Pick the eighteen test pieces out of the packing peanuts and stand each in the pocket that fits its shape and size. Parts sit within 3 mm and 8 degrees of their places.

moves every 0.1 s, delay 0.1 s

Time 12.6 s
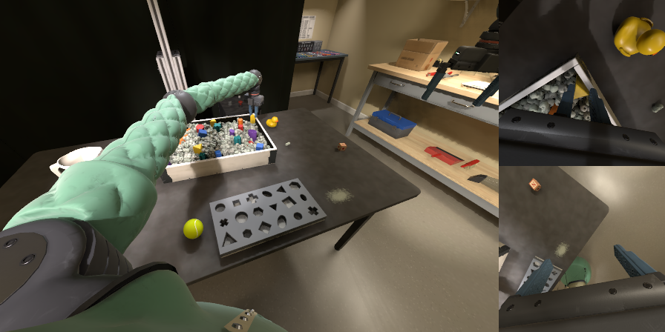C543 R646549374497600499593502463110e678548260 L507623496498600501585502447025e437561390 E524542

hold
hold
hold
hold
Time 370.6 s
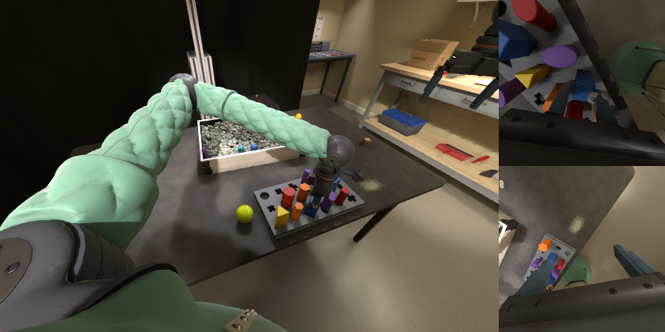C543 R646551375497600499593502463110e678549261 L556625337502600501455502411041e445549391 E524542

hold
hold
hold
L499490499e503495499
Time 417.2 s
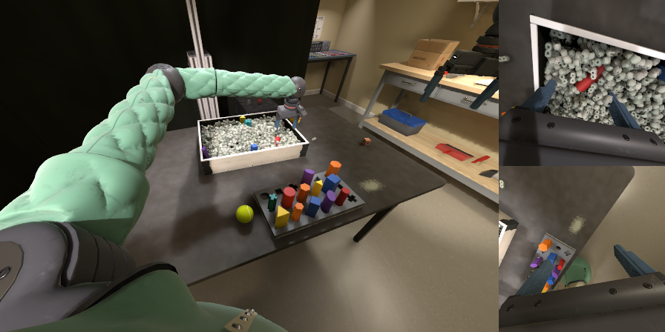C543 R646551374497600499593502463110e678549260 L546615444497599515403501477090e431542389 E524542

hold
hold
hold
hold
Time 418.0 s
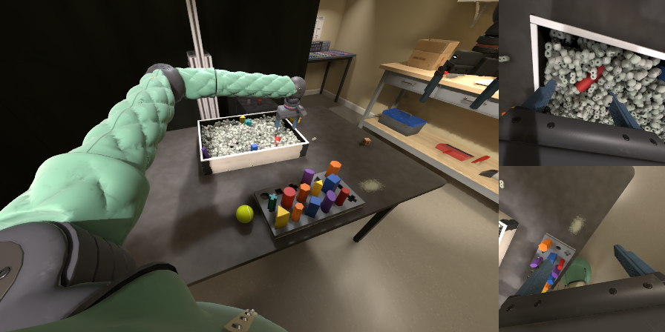C543 R646551374497600499593502463110e678549260 L546615444497599515403501477090e431542389 E524542

hold
hold
hold
hold
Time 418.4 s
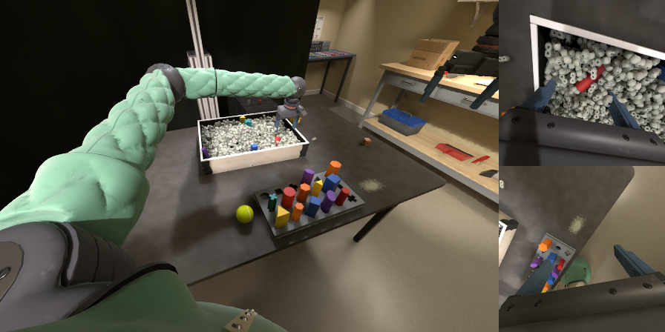C543 R646551374497600499593502463110e678549260 L546615444497599515403501477090e431542389 E524542

hold
hold
hold
hold
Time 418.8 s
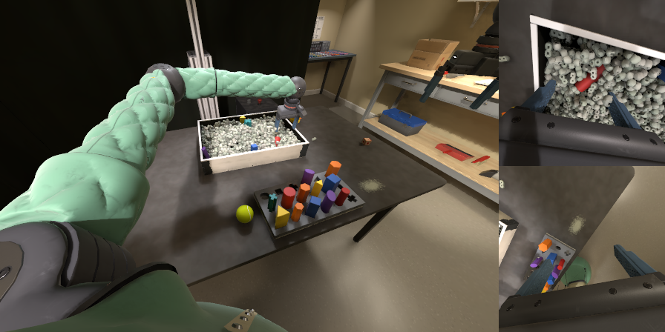C543 R646551374497600499593502463110e678549260 L546615444497599515403501477090e431542389 E524542

hold
hold
hold
hold
hold
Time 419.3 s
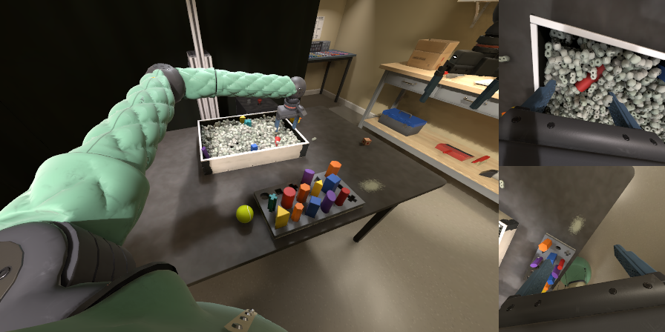C543 R646551374497600499593502463110e678549260 L546615444497599515403501477090e431542389 E524542

hold
hold
hold
hold
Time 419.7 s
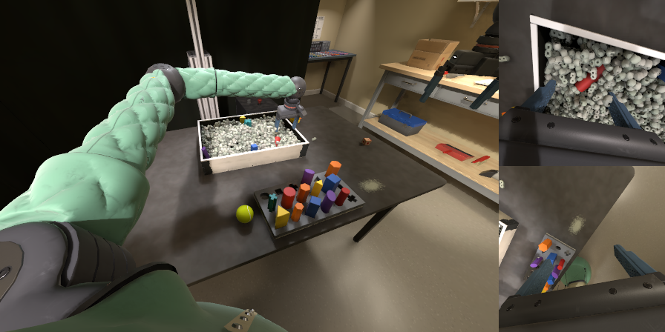C543 R646551374497600499593502463110e678549260 L546615444497599515403501477090e431542389 E524542

hold
hold
hold
hold
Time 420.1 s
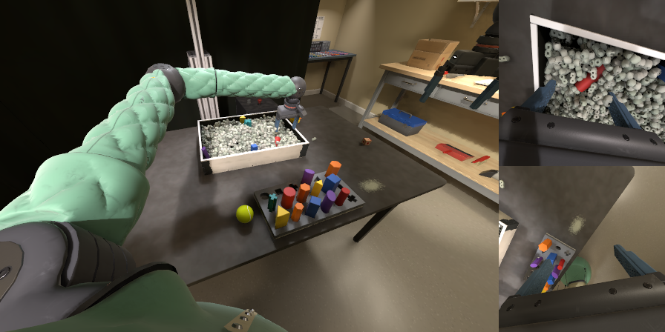C543 R646551374497600499593502463110e678549260 L546615444497599515403501477090e431542389 E524542

hold
hold
hold
hold
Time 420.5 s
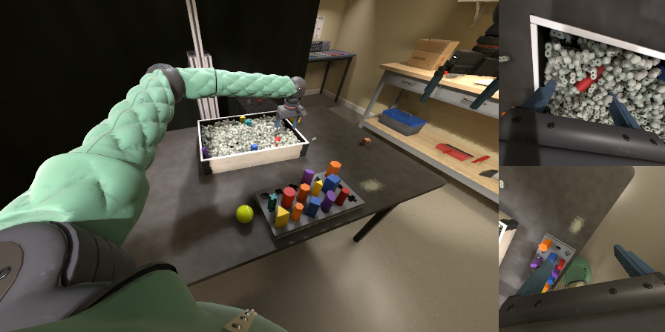C543 R646551374497600499593502463110e678549260 L546615444497599515403501477090e431542389 E524542

hold
hold
hold
hold
hold
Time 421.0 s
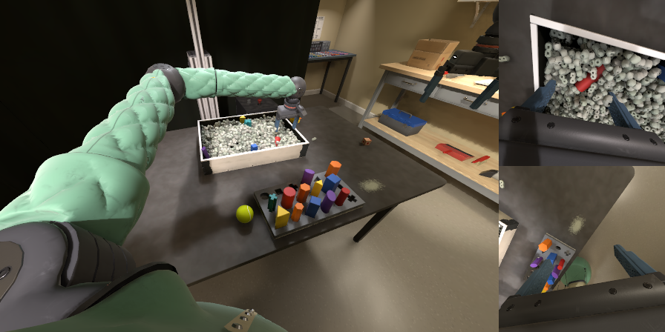C543 R646551374497600499593502463110e678549260 L546615444497599515403501477090e431542389 E524542

hold
hold
hold
hold
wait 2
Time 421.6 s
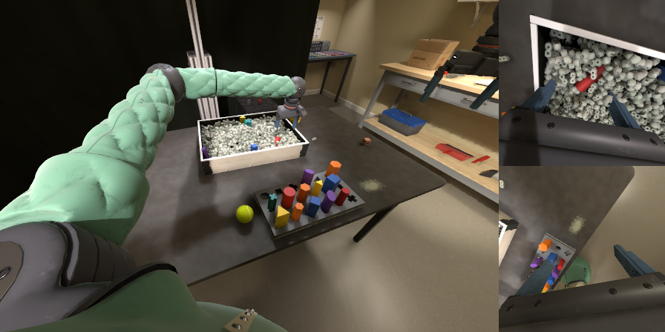C543 R646551374497600499593502463110e678549260 L546615444497599515403501477090e431542389 E524542

hold
hold
hold
hold
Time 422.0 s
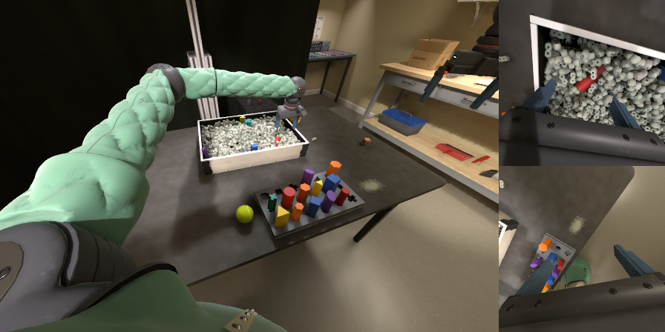C543 R646551374497600499593502463110e678549260 L546615444497599515403501477090e431542389 E524542

hold
hold
hold
hold
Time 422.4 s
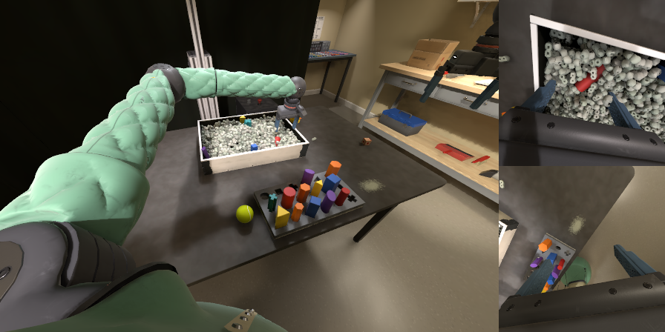C543 R646551374497600499593502463110e678549260 L546615444497599515403501477090e431542389 E524542

hold
hold
hold
hold
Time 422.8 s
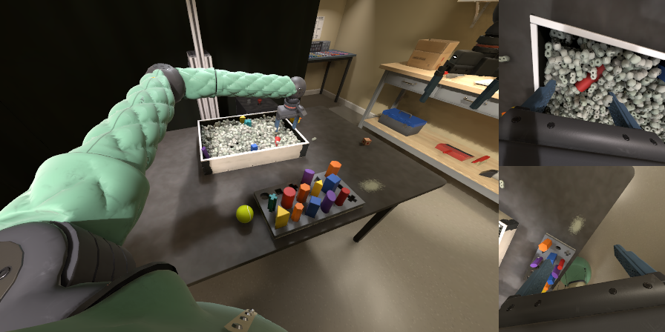C543 R646551374497600499593502463110e678549260 L546615444497599515403501477090e431542389 E524542

hold
hold
hold
hold
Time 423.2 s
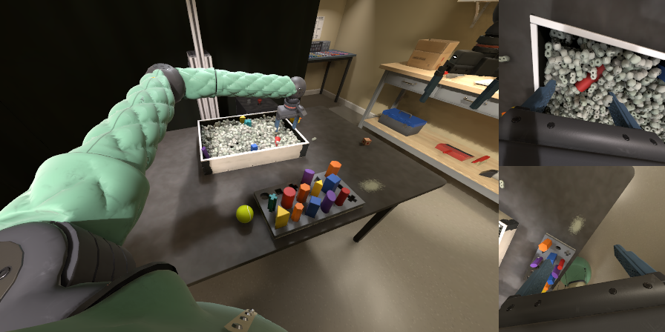C543 R646551374497600499593502463110e678549260 L546615444497599515403501477090e431542389 E524542

hold
hold
hold
hold
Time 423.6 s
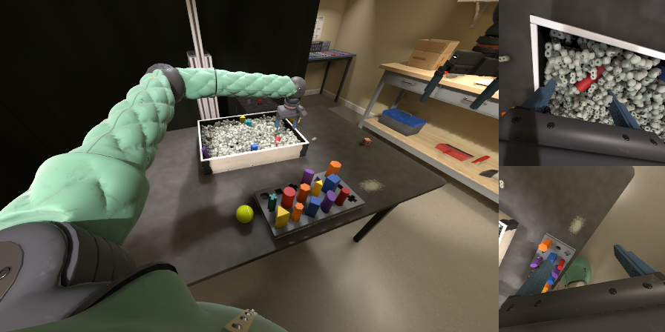C543 R646551374497600499593502463110e678549260 L546615444497599515403501477090e431542389 E524542

hold
hold
hold
hold
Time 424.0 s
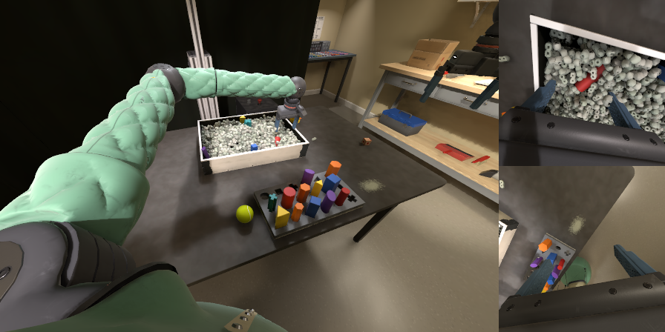C543 R646551374497600499593502463110e678549260 L546615444497599515403501477090e431542389 E524542

hold
hold
hold
hold
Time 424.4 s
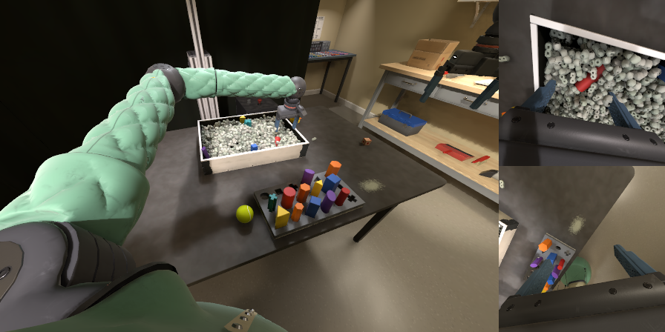C543 R646551374497600499593502463110e678549260 L546615444497599515403501477090e431542389 E524542

hold
hold
hold
hold
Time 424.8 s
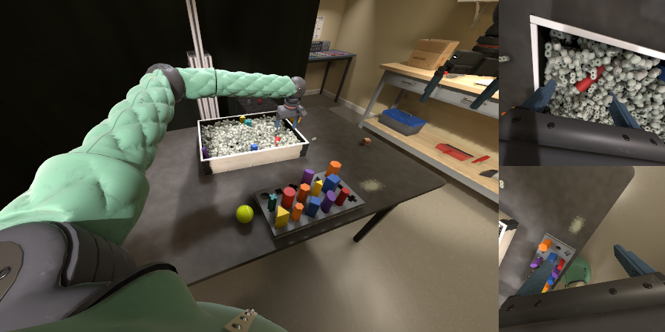C543 R646551374497600499593502463110e678549260 L546615444497599515403501477090e431542389 E524542

hold
hold
L499500505499501500460
L498501510498502500460
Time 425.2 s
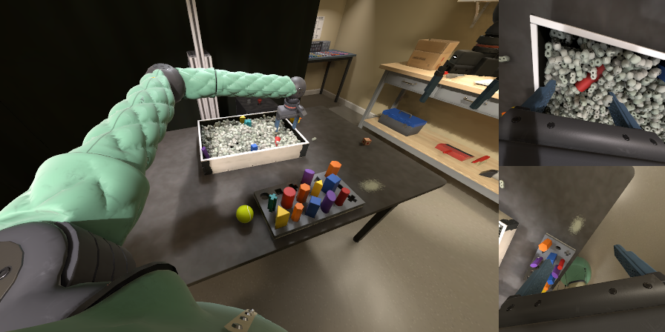C543 R646551374497600499593502463110e678549260 L546615444497599515403501477090e431542389 E524542

L497503514495505501460
L496503515492508502476
L496503515490511502500
L496502513490512501500
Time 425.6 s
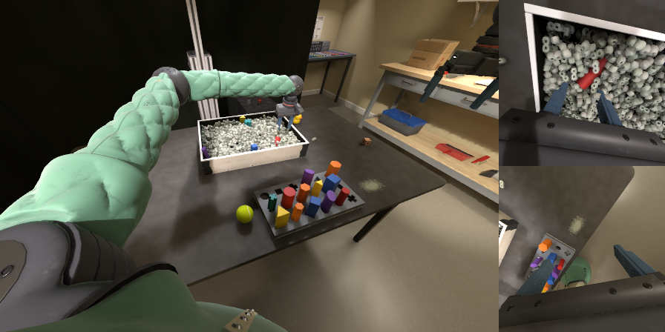C543 R646551374497600499593502463110e678549260 L545617451496600506401497485047e435544390 E524542

L496503512489512501500
L496503511489511501500
L497503511489512501500
L496504512490512500500
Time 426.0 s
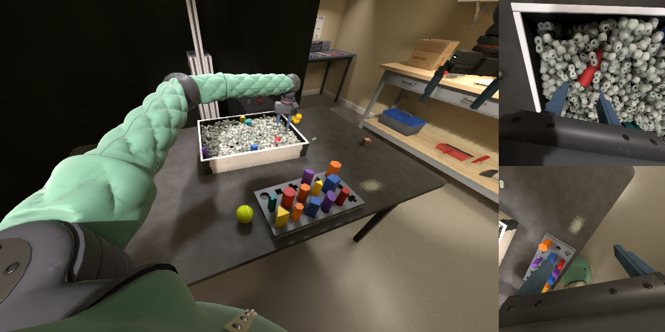C543 R646551374497600499593502463110e678549260 L544619456494599491400494504047e441549390 E524542

L497504511490511500500
L497504510490510500500
L497505509490510499500e539514498
L496506507491510498500
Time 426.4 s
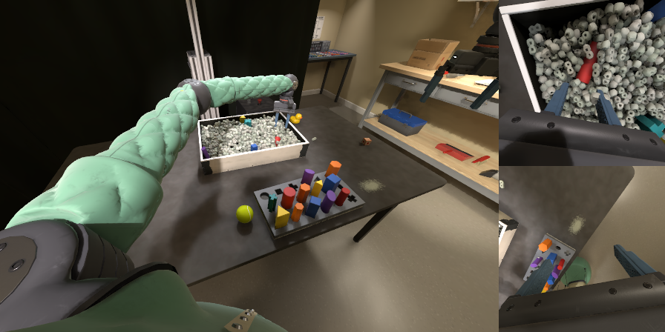C543 R646551374497600499593502463110e678549260 L544621461492597477402496520047e451553390 E524542

L496509503491509498500
L496514499492508499500
L496521493494506499500
L495524489497504499500
